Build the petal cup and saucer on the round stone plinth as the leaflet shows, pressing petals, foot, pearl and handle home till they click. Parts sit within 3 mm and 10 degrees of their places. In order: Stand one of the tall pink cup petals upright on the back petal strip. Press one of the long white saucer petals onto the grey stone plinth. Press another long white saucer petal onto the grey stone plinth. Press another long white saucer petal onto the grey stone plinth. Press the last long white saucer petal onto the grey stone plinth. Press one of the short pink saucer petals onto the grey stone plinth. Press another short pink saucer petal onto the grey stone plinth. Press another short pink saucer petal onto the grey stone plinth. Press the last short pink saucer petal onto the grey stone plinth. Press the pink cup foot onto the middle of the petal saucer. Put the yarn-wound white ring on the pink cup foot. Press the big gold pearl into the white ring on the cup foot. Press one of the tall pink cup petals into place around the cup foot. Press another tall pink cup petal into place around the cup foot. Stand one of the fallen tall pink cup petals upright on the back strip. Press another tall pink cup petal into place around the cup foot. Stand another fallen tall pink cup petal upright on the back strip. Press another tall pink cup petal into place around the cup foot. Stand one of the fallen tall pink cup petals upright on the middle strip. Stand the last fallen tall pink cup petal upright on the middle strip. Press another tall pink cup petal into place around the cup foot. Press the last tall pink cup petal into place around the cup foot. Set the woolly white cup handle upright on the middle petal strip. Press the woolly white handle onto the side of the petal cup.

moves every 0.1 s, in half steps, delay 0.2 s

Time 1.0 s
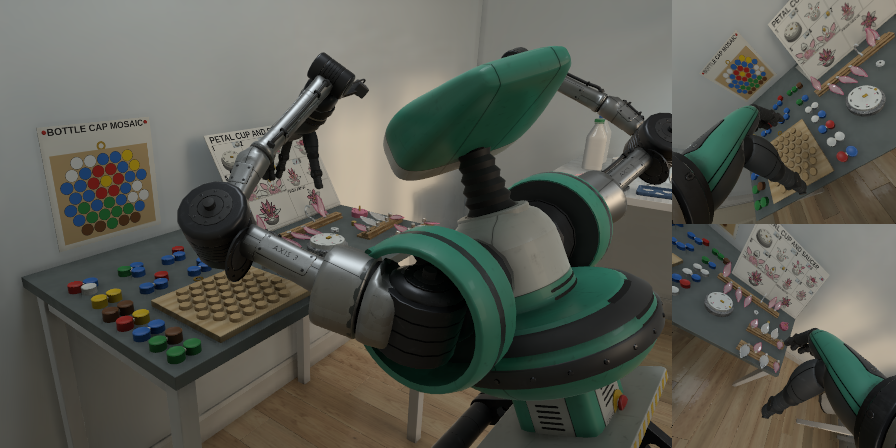C518 R575547549500600500425500566096t515488623i521606624m504606625r487607622l472604602e657538494 L480555489500600500575500434096t515512623i521394624m504394625r487393622l472396602e460553412

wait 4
R500502500e504492499 L500502500e501496494
Re507486499 Le501492492
hold
Re507484499 Le501492489
Re509482498 Le501488489
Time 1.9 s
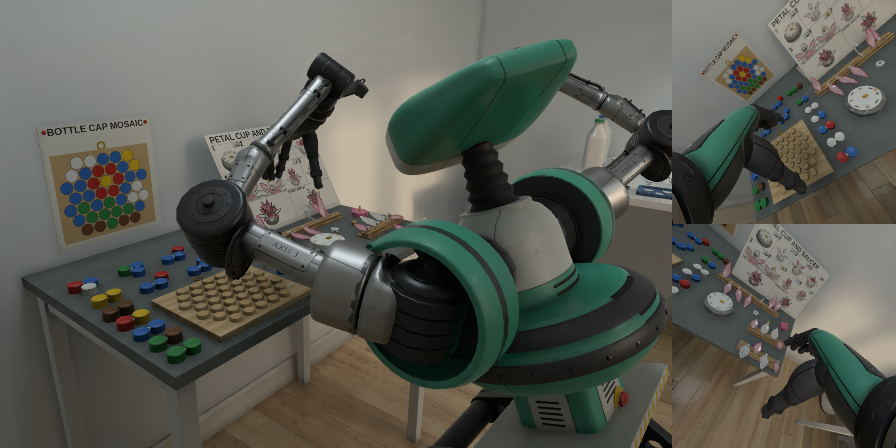C518 R575547549500600500425500566096t515488623i521606624m504606625r487607622l472604602e658536493 L480555488500600500575500434096t515512623i521394624m504394625r487393622l472396602e461551411

Re512476495 Le503480485
R500504497e510478497 L500504500e501488486
Re512474495 Le503484485
Re512472495 Le504482483
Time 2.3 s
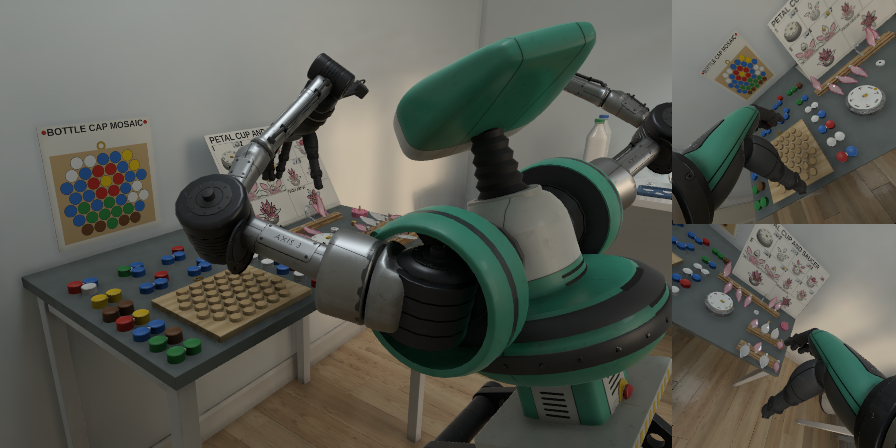C518 R575547549500600500425500566096t515488623i521606624m504606625r487607622l472604602e660532493 L480555489500600500575500434096t515512623i521394624m504394625r487393622l472396602e461548408

Re513470497 Le506480482
Re513468497 Le506478482
Re512464495 L499500498e506476479
R500502497e512462495 Le506474479
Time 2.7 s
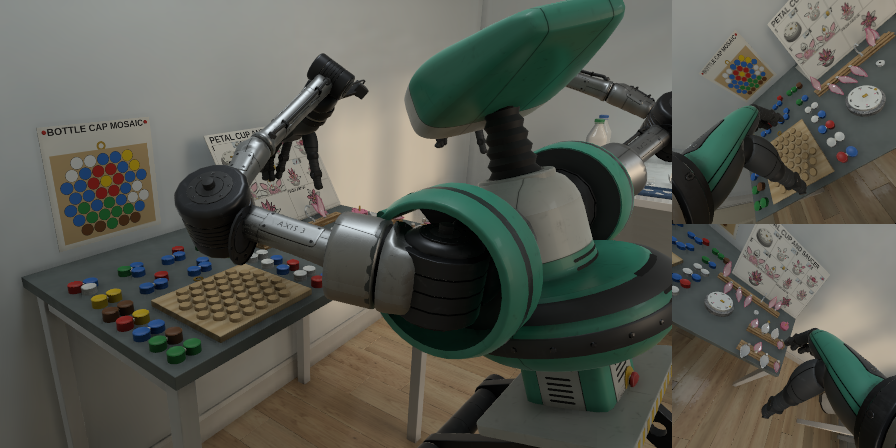C518 R574547549500600500425500566096t515488623i521606624m504606625r487607622l472604602e662525492 L480555489500600500575499434096t515512623i521394624m504394625r487393622l472396602e462544405

Re513462497 Le508472481
Re512460498 L500500500e509472480
Re512458498 Le510472481
Re510456500 Le510470481
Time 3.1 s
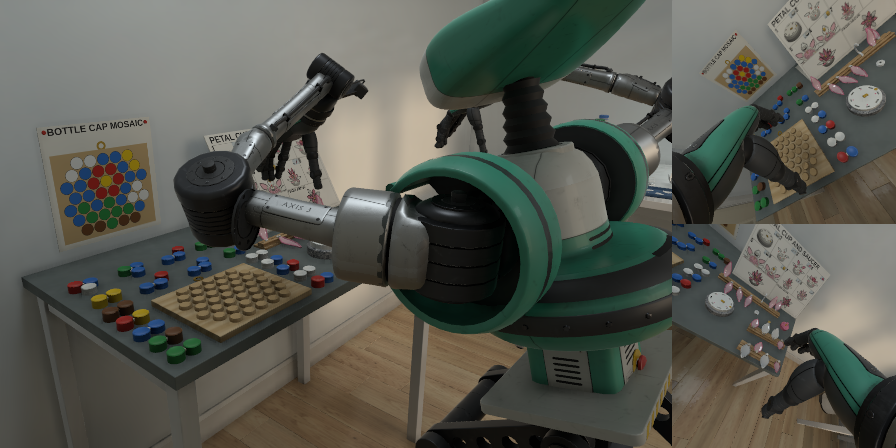C518 R574547549500600500425500566096t515488623i521606624m504606625r487607622l472604602e664518492 L480556489500600500575499434096t515512623i521394624m504394625r487393622l472396602e464539401

Re510458500 Le510468481
R502500499e508460501 Le512470483
Re508460501 Le512470483
R500500497e507458502 Le513470484
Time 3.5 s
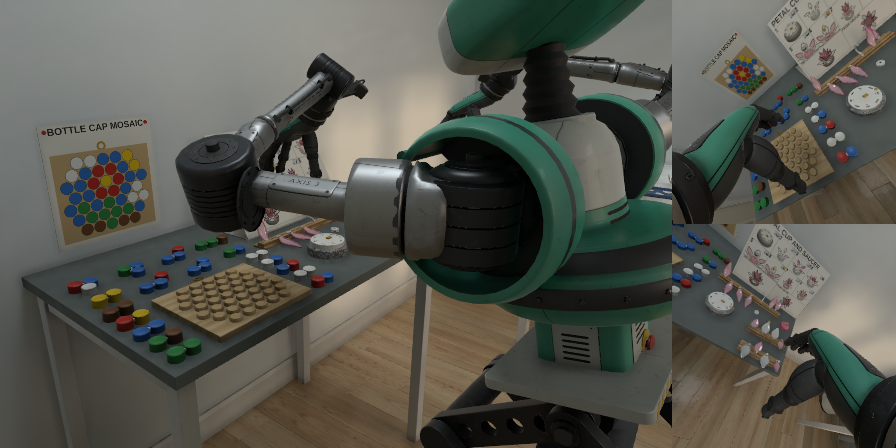C518 R574548549500600500425500566096t515488623i521606624m504606625r487607622l472604602e666509492 L480556489500600500575499434096t515512623i521394624m504394625r487393622l472396602e466532397

Re505458503 L500500500e511468485
R502500499500498500500e505462503 L498500501e511470485
R502500499e504464505 Le513470487
Re505464506 Le513470487
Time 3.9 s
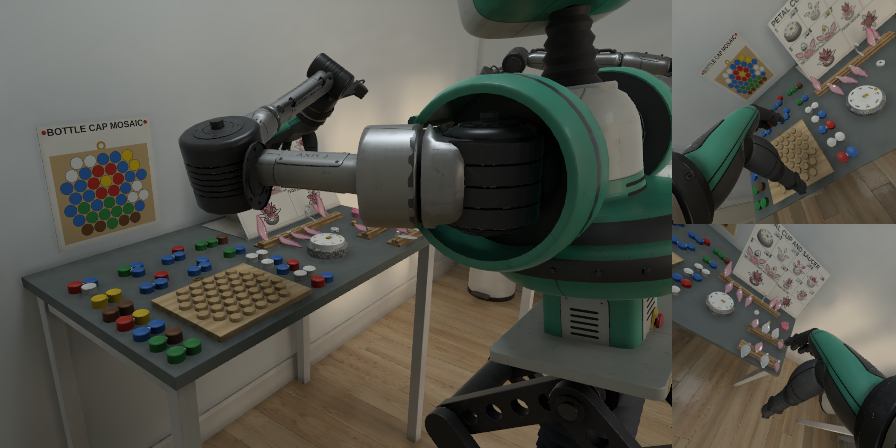C518 R575548549500600500425500566096t515488623i521606624m504606625r487607622l472604602e668501493 L480556489500600500575499434096t515512623i521394624m504394625r487393622l472396602e468526394

Re504462507 L500498500e513468487
Re502462506 Le513466487
Re502464506 Le512468490
R500500497e502468506 Le511470491
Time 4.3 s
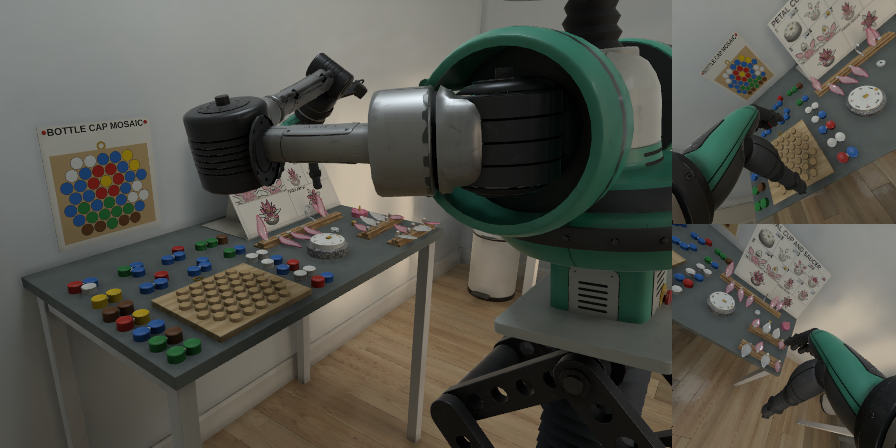C518 R575547549500600500425500566096t515488623i521606624m504606625r487607622l472604602e668493494 L480556489500600499575499434096t515512623i521394624m504394625r487393622l472396602e471519392

Re502470506 Le512472493
Re501470507 Le512470493
Re501468507 Le512468493
Re499468508 L499498498e512468493
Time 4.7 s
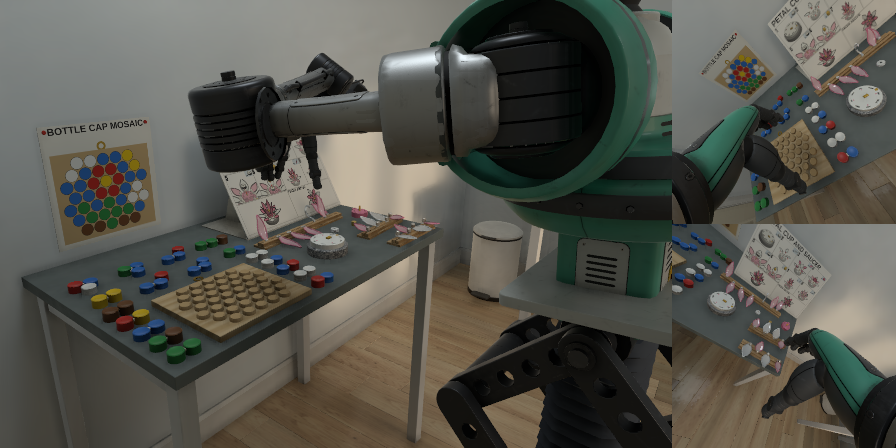C518 R575547549500600500425500566096t515488623i521606624m504606625r487607622l472604602e668487496 L480556489500600499575499434096t515512623i521394624m504394625r487393622l472396602e473513390

Re498468507 Le512470495
Re498472507 Le512470495
R500500497e498472507 Le510472497
Re499472506 Le512472498
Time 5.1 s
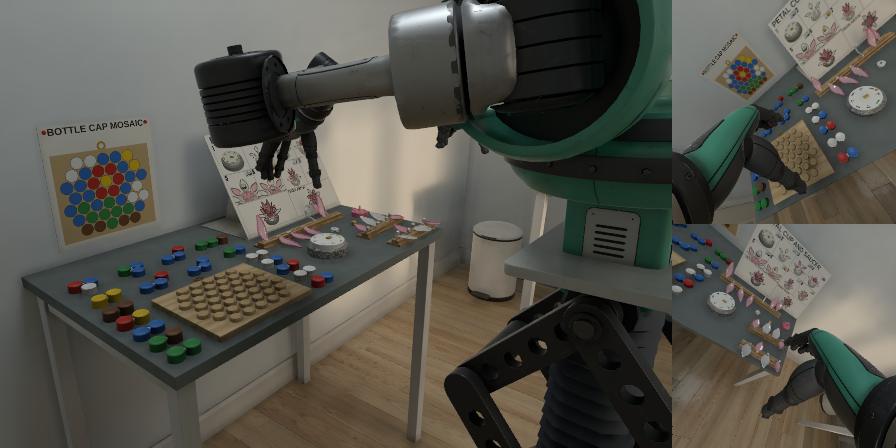C518 R575548549500600500425500566096t515488623i521606624m504606625r487607622l472604602e668481497 L480556488501600499575499434096t515512623i521394624m504394625r487393622l472396602e476507389

Re498474507 Le512472498
Re498472507 L500498500e512470498
R502498499e495472507 Le512470498
Re495472507 Le511470501
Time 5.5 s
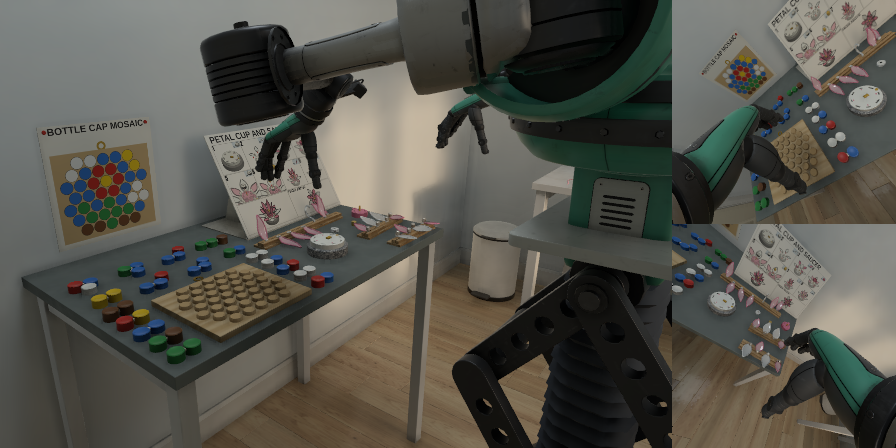C518 R575547549500600500425500566096t515488623i521606624m504606625r487607622l472604602e667476499 L480555488501600499575499434096t515512623i521394624m504394625r487393622l472396602e478501389

Re495474507 Le511470501
Re495476507 Le511474501
Re495478507 Le508478501
Re495482504 L500500500e507480502
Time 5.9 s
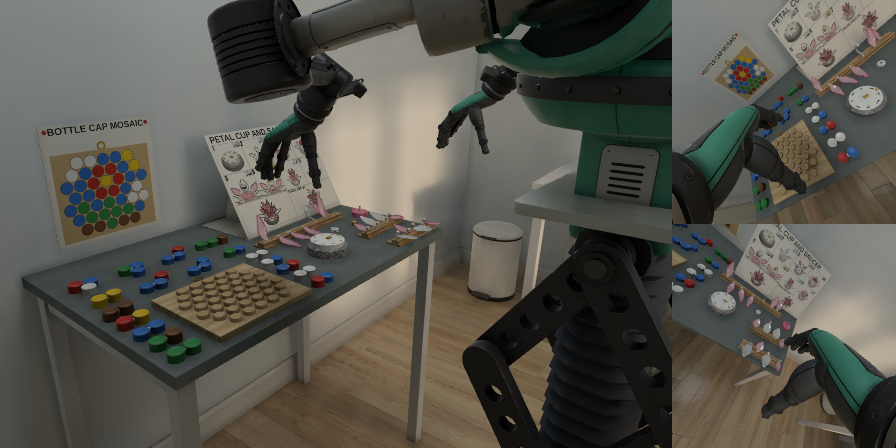C518 R575547549500600500425500566096t515488623i521606624m504606625r487607622l472604602e666470500 L480555488501600499575499434096t515512623i521394624m504394625r487393622l472396602e480495389

Re495484504 Le507482502
R500496500e497484503 Le507484502
Re497486503 Le506486501
Re497488503 Le506488501
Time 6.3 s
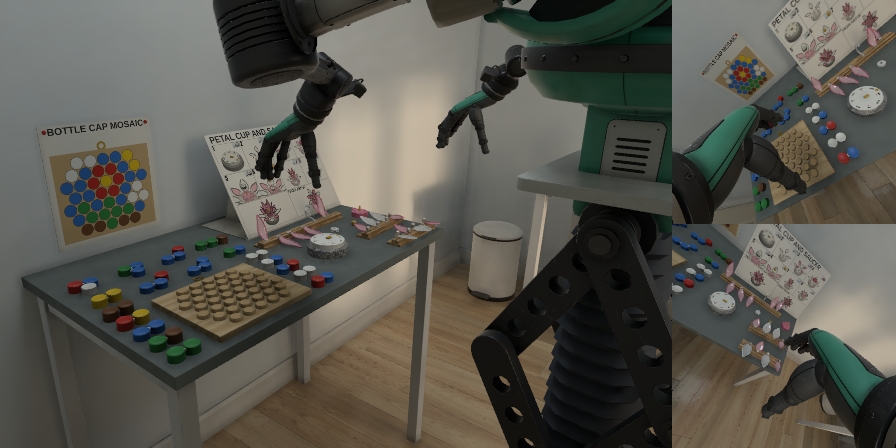C518 R575547549500600500425500566096t515488623i521606624m504606625r487607622l472604602e665467501 L480555489501600499575499434096t515512623i521394624m504394625r487393622l472396602e482491389

hold
Re497490503 Le504488502
R499500498 L500500500
Re498490501 Le503490500
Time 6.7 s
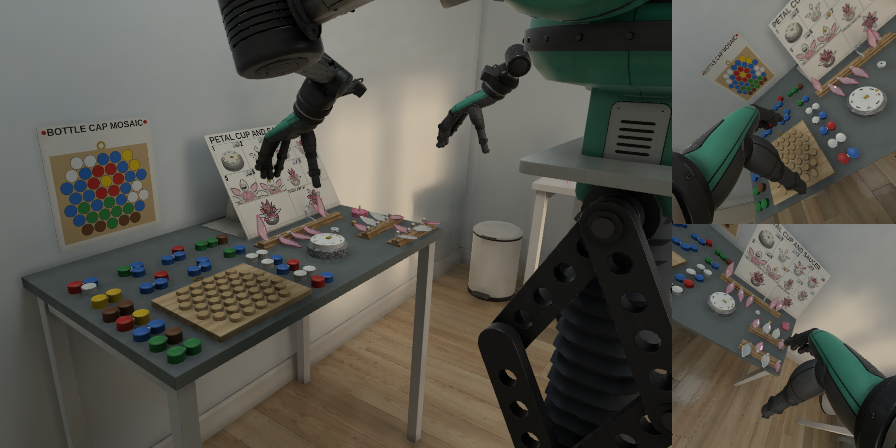C518 R575548549500600500425500566096t515488623i521606624m504606625r487607622l472604602e665465502 L480556488501600499575499434096t515512623i521394624m504394625r487393622l472396602e483489389

hold
R500496500 L500496500
hold
hold
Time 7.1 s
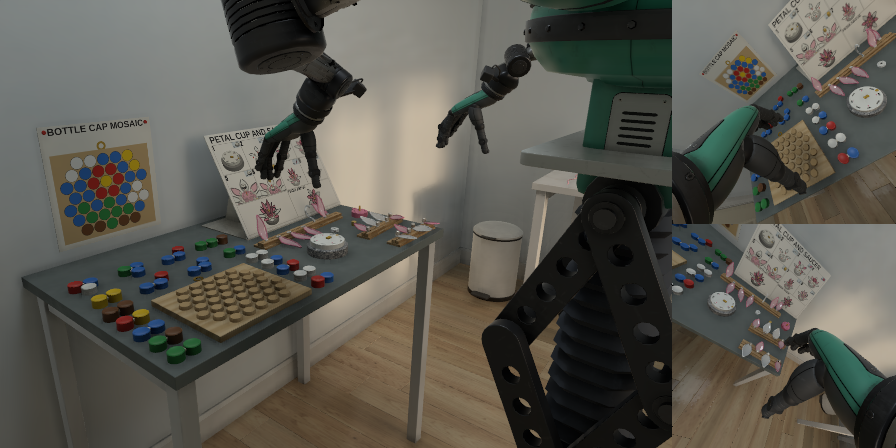C518 R575547549500600500425500566096t515488623i521606624m504606625r487607622l472604602e664464502 L480555489501600500575499434096t515512623i521394624m504394625r487393622l472396602e483488390

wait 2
B501497505
B504492514
B508486526
B511480537
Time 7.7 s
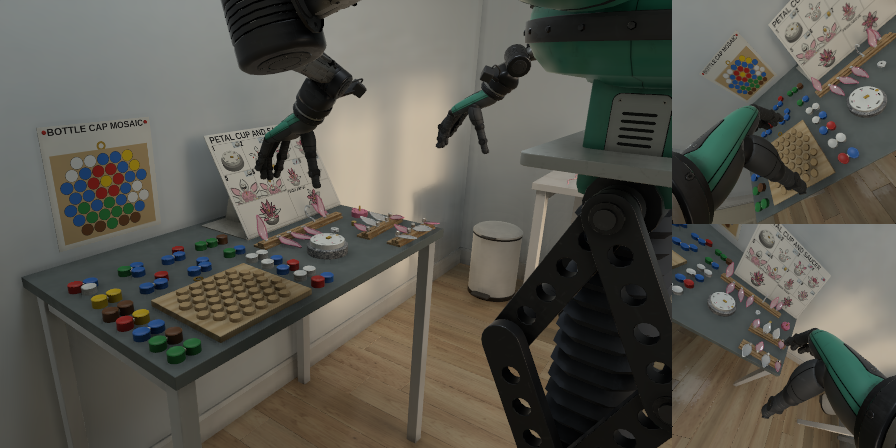C518 R573547549500600500424500565096t515488623i521606624m504606625r487607622l472604602e663464505 L480555488501600500575499434096t515512623i521394624m504394625r487393622l472396602e484488389

B515473548
B518468557
B521464566
B523461573
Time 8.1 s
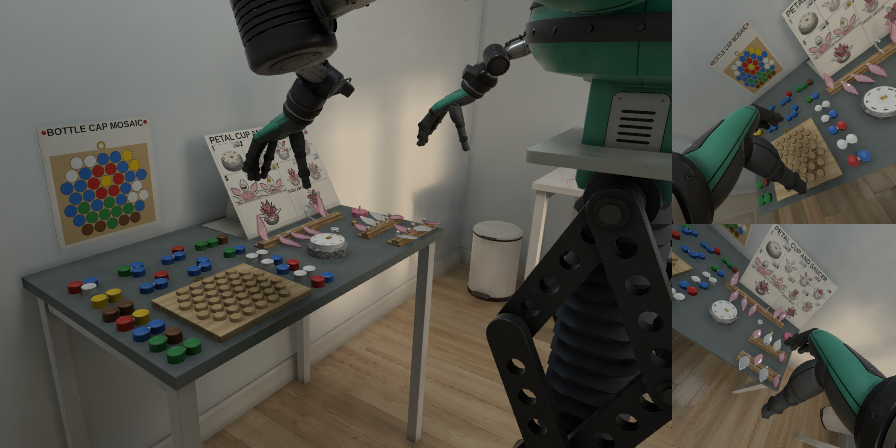C518 R559547557500600500417500556096t515488623i521606624m504606625r487607622l472604602e651464525 L473555486501600500582499443096t515512623i521394624m504394625r487393622l472396602e488488388

B525458578
B526456581
B527455584
B528455585
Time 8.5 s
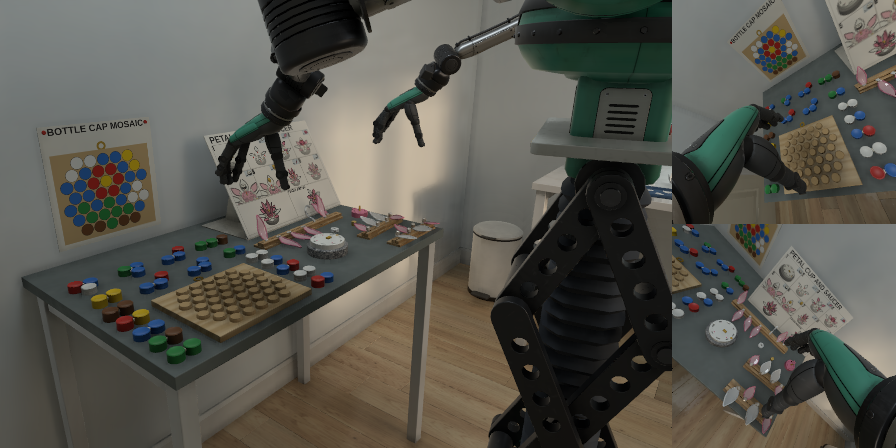C518 R530547567500600500408500538096t515488623i521606624m504606625r487607622l472604602e626464556 L460555479501600500592499462096t515512623i521394624m504394625r487393622l472396602e496488387

B527456583
B526457580
B524459575
B522463569
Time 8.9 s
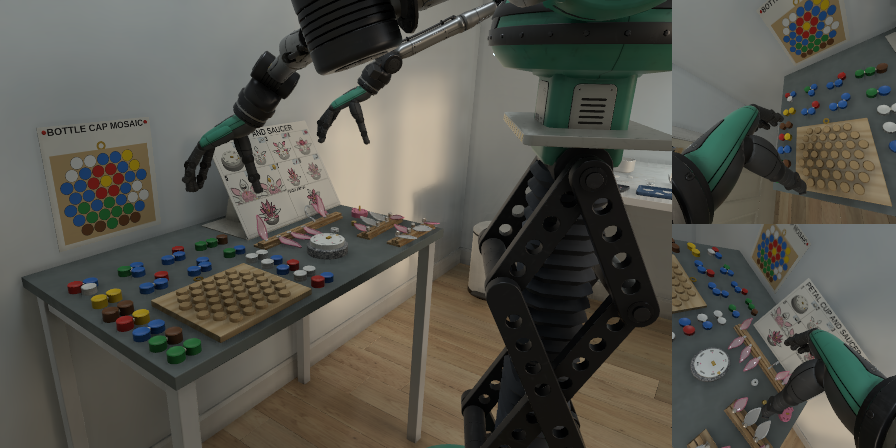C518 R495547571500600500401500515096t515488623i521606624m504606625r487607622l472604602e591464582 L448555469501600500599499484096t515512623i521394624m504394625r487393622l472396602e505488387

B519467561
B516472552
B512477542
B509483531
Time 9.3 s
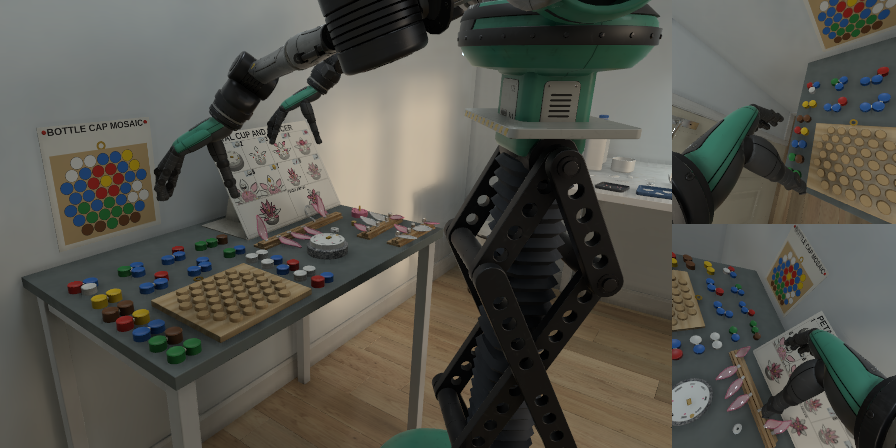C518 R467547568500600500400500496096t515488623i521606624m504606625r487607622l472604602e562464596 L440555459501600500600499503096t515512623i521394624m504394625r487393622l472396602e511488389

B506489519
B502495508
hold
hold
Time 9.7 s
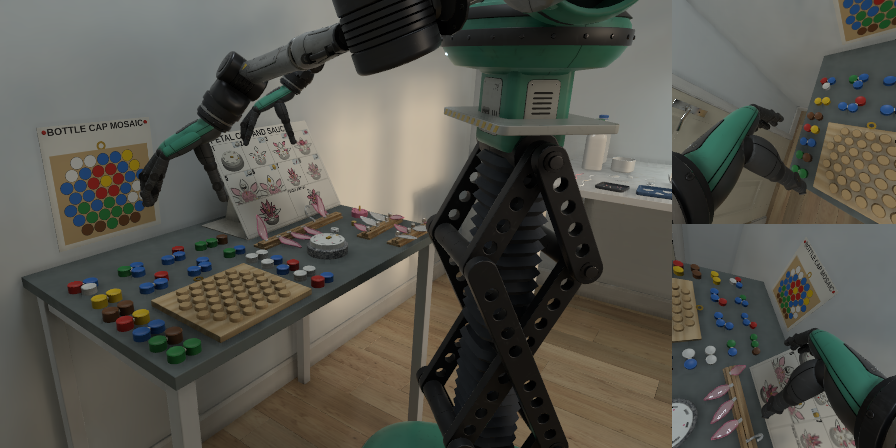C518 R456548565500600500401500488096t515488623i521606624m504606625r487607622l472604602e551464600 L437555454501600500599499511096t515512623i521394624m504394625r487393622l472396602e513488390

hold
hold
hold
hold
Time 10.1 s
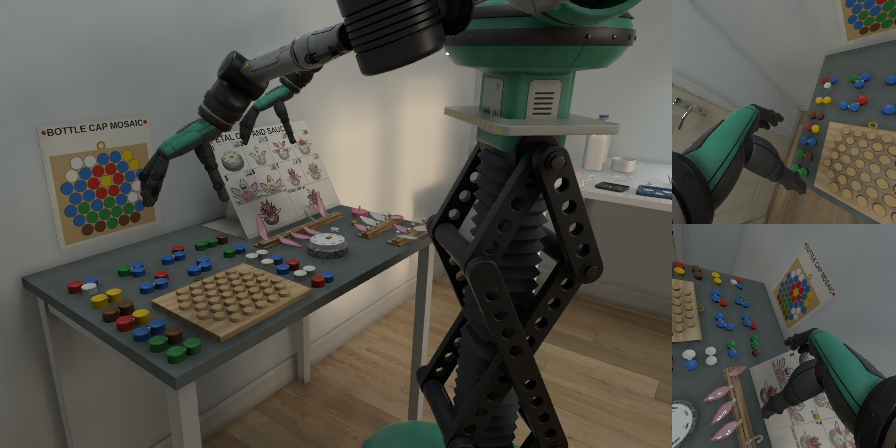C518 R456547564500600500401500488096t515488623i521606624m504606625r487607622l472604602e551464600 L438555454501600500599499511096t515512623i521394624m504394625r487393622l472396602e514488390

Ri499500500m500492500r500498500
Ri497500500m500470494r500475500l501490505
Ri495500500m501447474r501445484l504460505
Ri495500500m502448453r502440459l507437484
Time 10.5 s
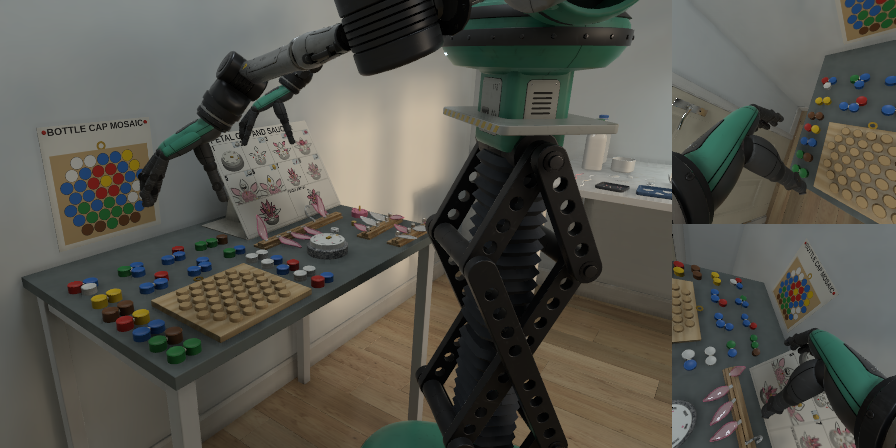C518 R456547565500600500401500488096t515488623i520606624m504596625r487601622l472603603e551464600 L438555454501600500599499511096t515512623i521394624m504394625r487393622l472396602e514488390

Rm502468456r503460446l506447458
Rr501486460l503474456
Rr501498482l501496471
hold
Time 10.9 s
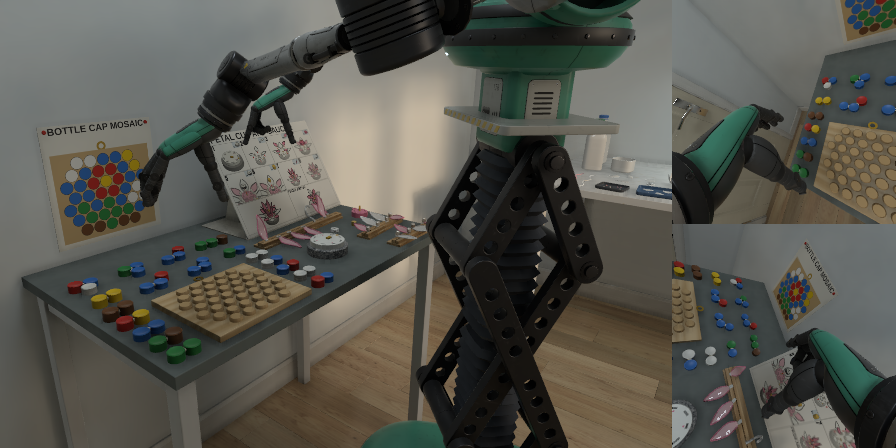C518 R456547565500600500401500488072t515488623i515605624m506545579r490541576l478538579e551464600 L438555454501600500599499511096t515512623i521394624m504394625r487393622l472396602e514488390

Rm500500499r500500498
Rr500500499l500500498
hold
Ri500498501
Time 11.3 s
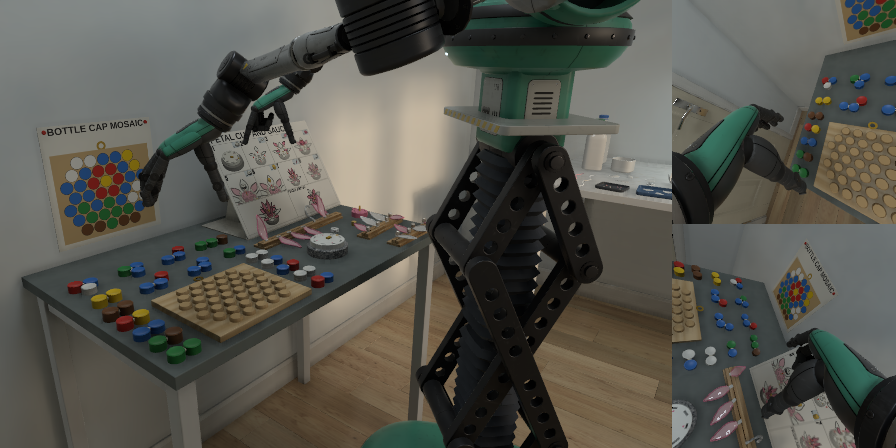C518 R456547565500600500401500488072t515488623i515605624m506544574r490540566l478539560e551464600 L438555454501600500599499511096t515512623i521394624m504394625r487393622l472396602e514488390

R503502500500502500500t500506502i500488502
R506506501497506500500t500511502i500483502
R508512501497512500500t500511501
R513516503494516499500t500511500i500490500
R515522503493522501500t500509499i500490499
R519526505490530500500t500510500i500490500
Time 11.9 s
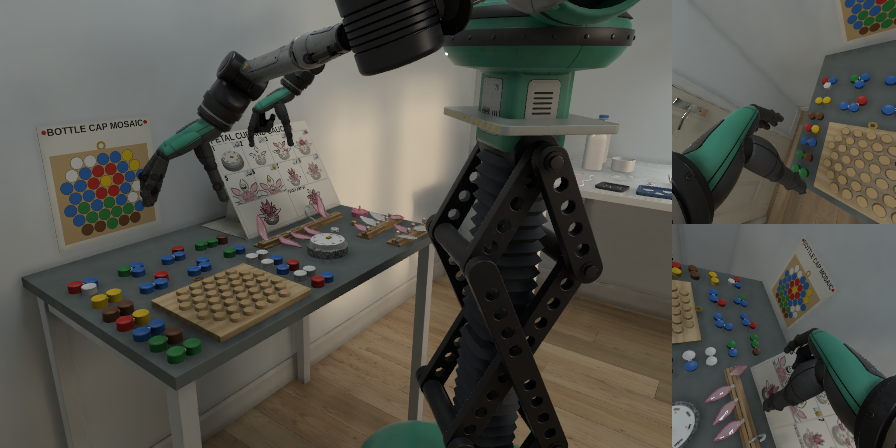C518 R458549565500600498400500496051t515500625i515588626m506544574r490540566l478539560e551464600 L438555454501600500599499511096t515512623i521394624m504394625r487393622l472396602e514488390

R525532505490536500500t500512500i500489500
R529538504488542502500t500512500i500495500
R534542503485550504500t500510500i500495500
R537544504484556506500t500505500i500499500
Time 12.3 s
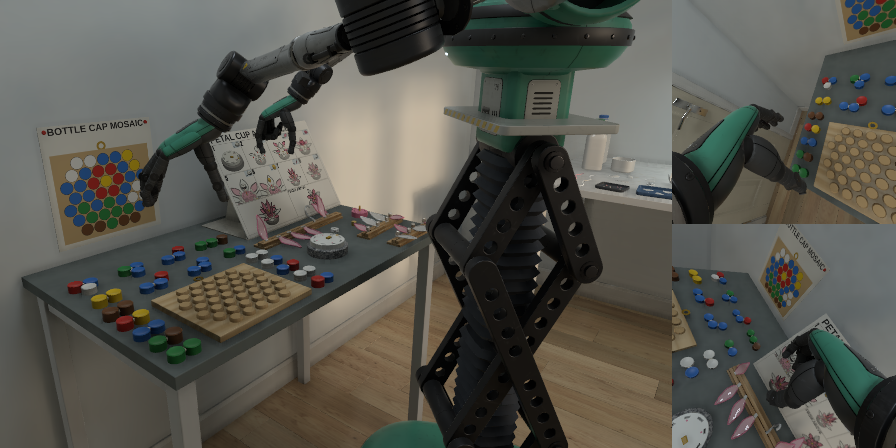C518 R462556566498600491402499520032t515513625i515576626m506544574r490540566l478539560e552464600 L438555454501600500599499511096t515512623i521394624m504394625r487393622l472396602e514488390

R539544504482560507500t500505499i501489498m500500499r500500499l501501499
R539544504484562508500t499500500i500497500m500500501r500501500l501500500
R538544505486562511500t500501500i500498500m500500501r500500501
R535544502487562513500t501512498i501491498m500500499r500500499l500500499
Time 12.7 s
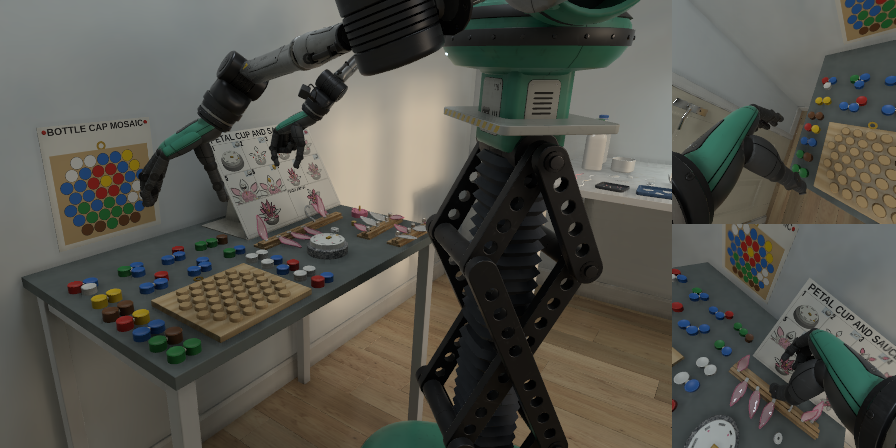C518 R469565566487597482418499557021t515520624i516569625m506544574r490540565l479539559e552466600 L438555454501600500599499511096t515512623i521394624m504394625r487393622l472396602e514488390

R537542501489562515500t500502500i499501500m500500499r500499500l499500500
R537542501490562516500t500506499i500496499r500500499l500500499
R537544501491562518500t500496501i499507501m500500501r500500501l500500501
R535544502493560516500t500497501
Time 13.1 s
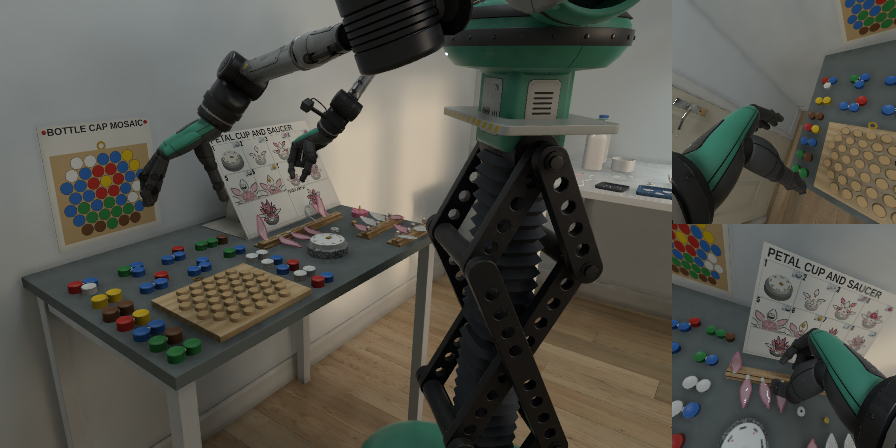C518 R475572567471594483445499584015t516525624i516567624m506544573r490540565l478539559e549474599 L438555454501600500599499511096t515512623i521394624m504394625r487393622l472396602e514488390

R530538501496552514500
R521530501499542511500
R516524494499532511500e513556484
R513522494500530510500e537568482
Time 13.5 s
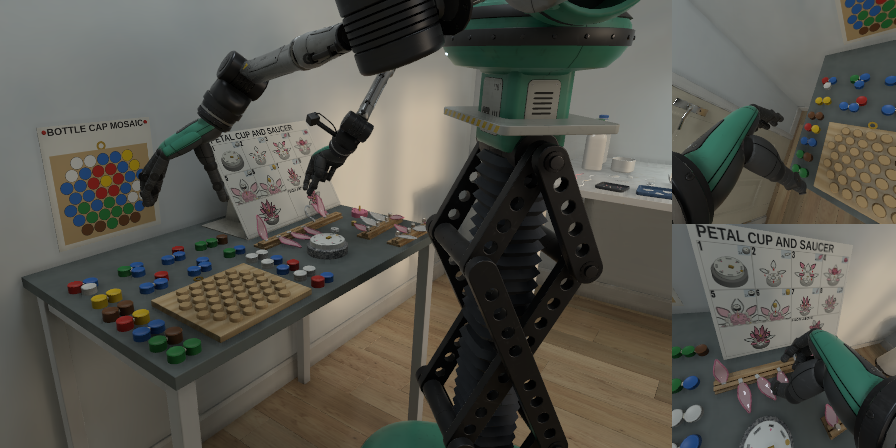C518 R481581568456589493482499598021t515522625i515571625m506544574r490540566l478539560e546485596 L438555454501600500599499511096t515512623i521394624m504394625r487393622l472396602e514488390

R520530496500536510500e561590470
R523538499501548514500e578616446
R527546501504554517500e586626422
R524548504505552519500e577616405
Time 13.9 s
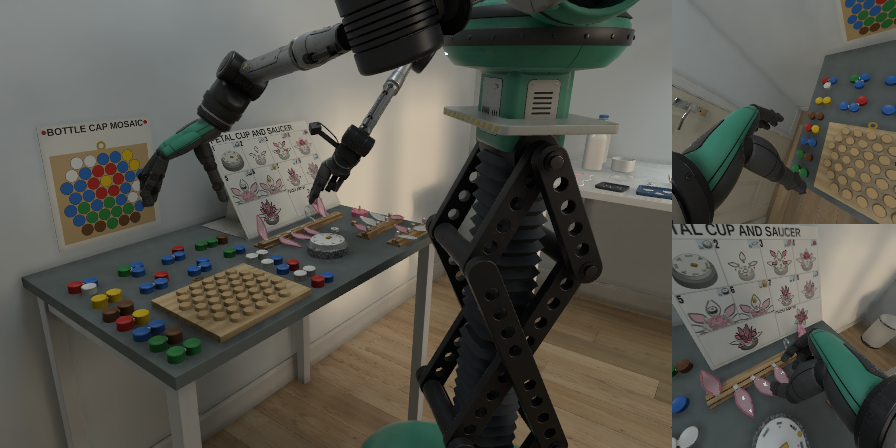C518 R485586568449586504506499600021t515521625i515572625m506544574r490540566l478539560e557503589 L438555454501600500599499511096t515512623i521394624m504394625r487393622l472396602e514488390

R515542503506546516500e558594400
R510538502505538512500e539576406
R501530502505528509500e520556421
R496524501505520506500e507540437
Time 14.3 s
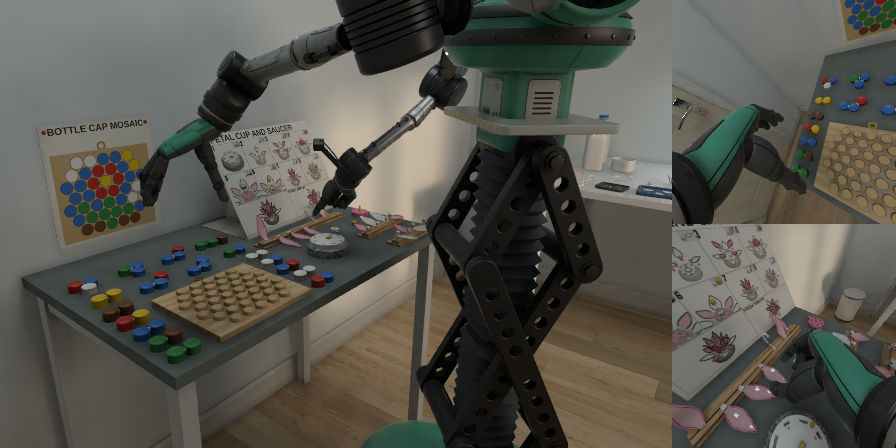C518 R490595570445580526541499591021t515521625i515572625m506544574r490540566l478539560e570522571 L438555454501600500599499511096t515512623i521394624m504394625r487393622l472396602e514488390

R493514501504514505500e500524456
R496508498503508503500e501514470
R497504500e505510481
R497500500e507508484
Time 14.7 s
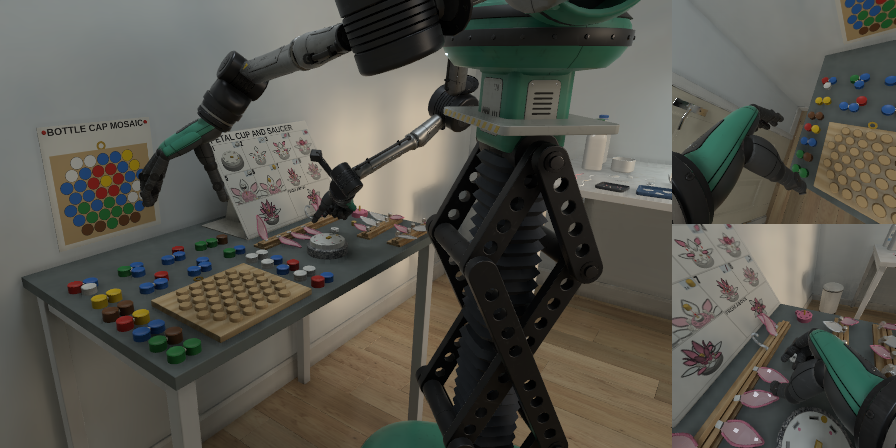C518 R490600571447577536554498584021t515521625i515572625m506544574r490540566l478539560e571528561 L438555454501600500599499511096t515512623i521394624m504394625r487393622l472396602e514488390

Re507504489
hold
hold
hold
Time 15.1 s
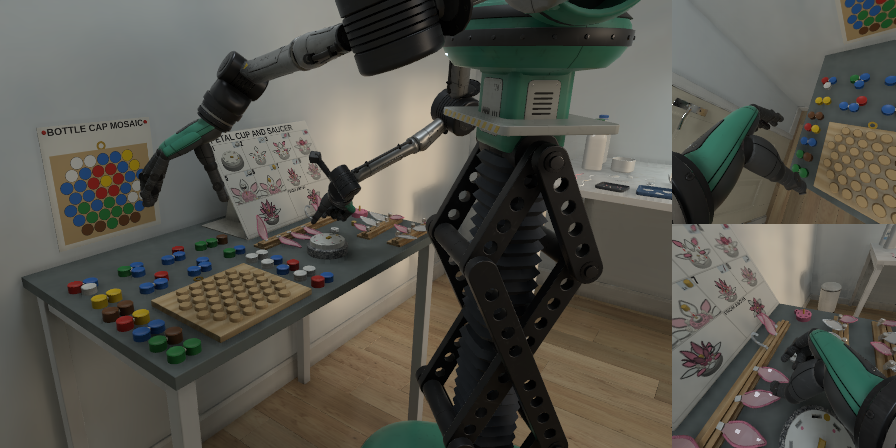C518 R490600571447577536554498584021t515521625i515572625m506544574r490540566l478539560e572529558 L438555454501600500599499511096t515512623i521394624m504394625r487393622l472396602e514488390

R489506509494506492500e493508488
R481512518487510485500e484514474
R475520520483508483500e476516465
R477526519486506486500e473512468
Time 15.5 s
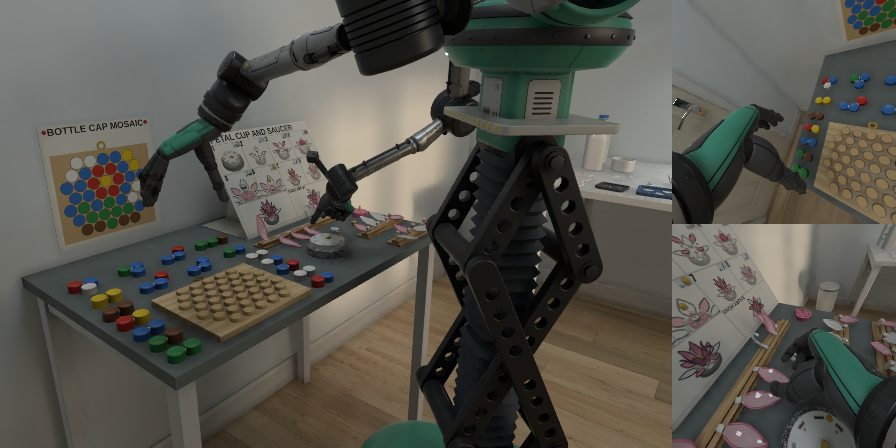C518 R488602573454582533557499582021t515521625i515572625m506544574r490540566l478539560e571531556 L438555454501600500599499511096t515512623i521394624m504394625r487393622l472396602e514488390

R481530515492504491500e471510475
R486528511
R492522506
R494514505
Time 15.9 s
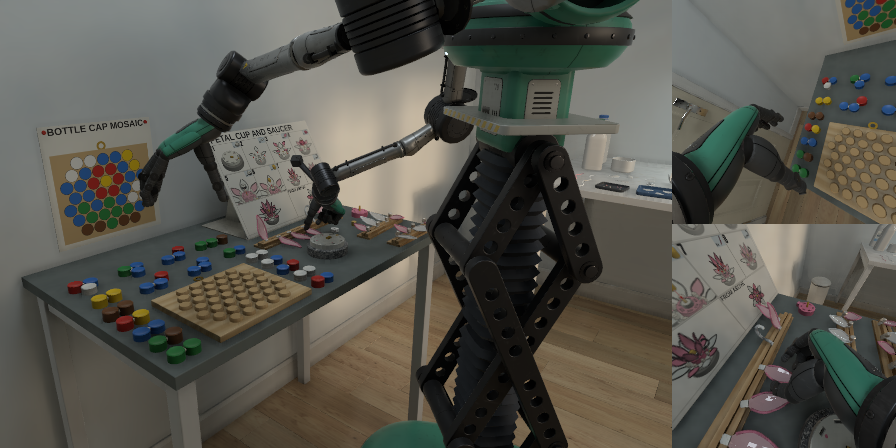C518 R484609575459586530559500581021t515521625i515572625m506544574r490540566l478539560e565533550 L438555454501600500599499511096t515512623i521394624m504394625r487393622l472396602e514488390

hold
hold
R500500500
Rt500507500i500496501
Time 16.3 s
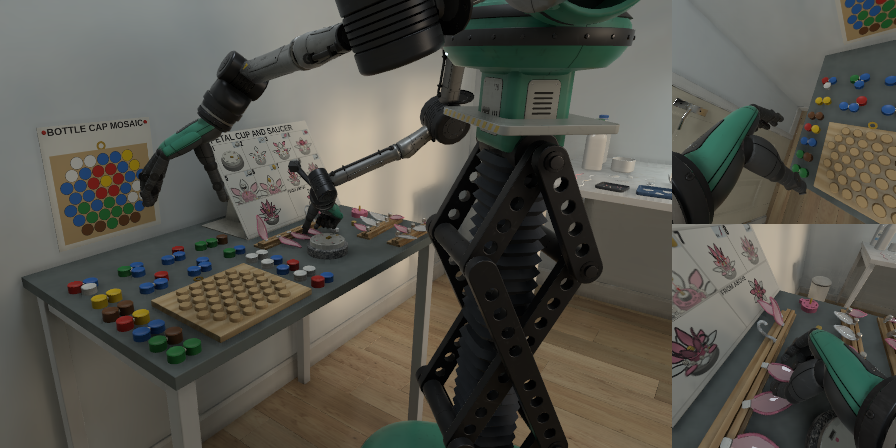C518 R484610576459586530559500581021t515521625i515572625m506544574r490540566l478539560e564533550 L438555454501600500599499511096t515512623i521394624m504394625r487393622l472396602e514488390

hold
Rt500507500i500496500
Rt500506500i500493500
Rt500505500i500493500
Rt500505500i500494500
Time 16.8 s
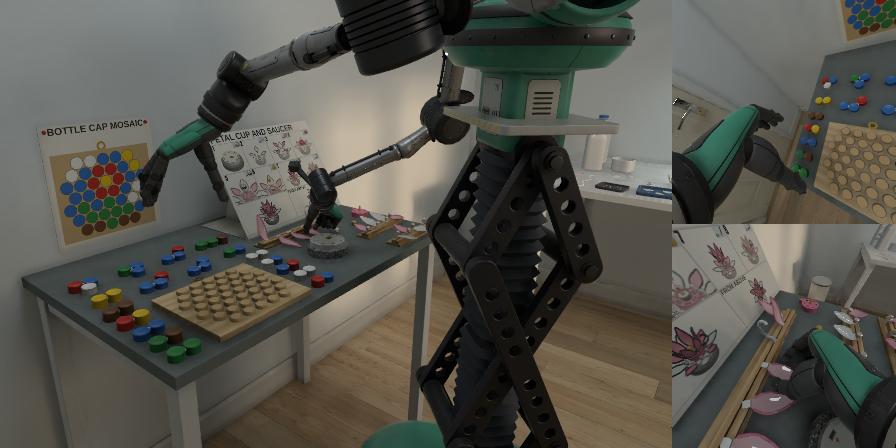C518 R484610576459586530559500581011t515529625i516567626m506544574r490540566l478539560e564533550 L438555454501600500599499511096t515512623i521394624m504394625r487393622l472396602e514488390

Rt500503499i500496499l500500499
R500500500t500503498i500496498m500500498r500500498l500500498
Rm500500497r500500497
Rt500505499i501495499l501501498
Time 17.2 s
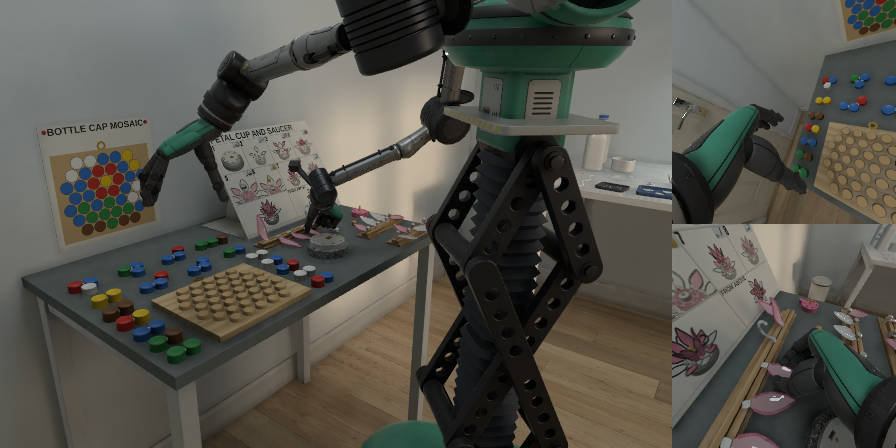C518 R484610576459586530559500581007t516531625i515563626m506544574r490540566l478539559e564533550 L438555454501600500599499511096t515512623i521394624m504394625r487393622l472396602e514488390

Rm500500497r500501498l501501498
hold
hold
R500496500r500500499
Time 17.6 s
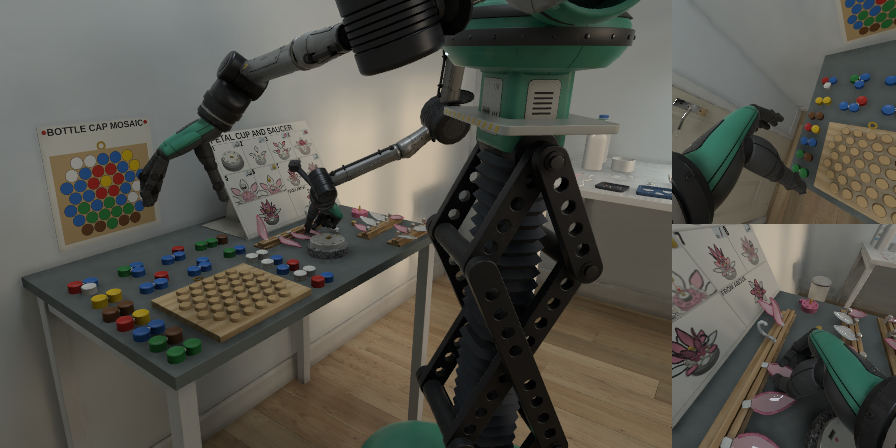C518 R484610576459586530559500581004t516534624i516561625m506544570r490541563l479540557e564533550 L438555454501600500599499511096t515512623i521394624m504394625r487393622l472396602e514488390

R500492500i500498499
R498486501
R500484500i500499500
R500486500
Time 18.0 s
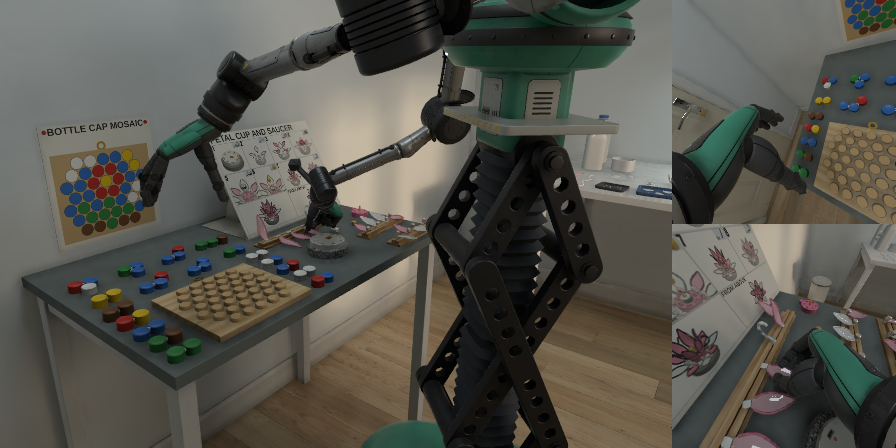C518 R484608576459586530559500581002t516535624i516560625m506544570r490541562l479540556e565533550 L438555454501600500599499511096t515512623i521394624m504394625r487393622l472396602e514488390

hold
R501496502
hold
hold
